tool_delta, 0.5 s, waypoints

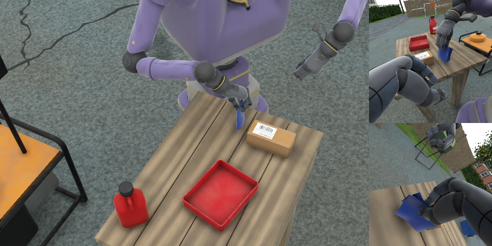R 117 1219 1121, 12 98 -17, 99 -12 -1, 1, tips 25 30 106, 26 47 105, 7 47 105. L 328 1173 1234, -44 86 26, 50 -1 87, 20, tips 27 -16 106, 26 -52 107, 7 -52 107. Camera 2112, -5 75 66, 100 6 0

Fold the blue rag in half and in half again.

R495500503490498542499t501511496i500497499m500497499 L500500500500500500501t500500500i500499500m500499500
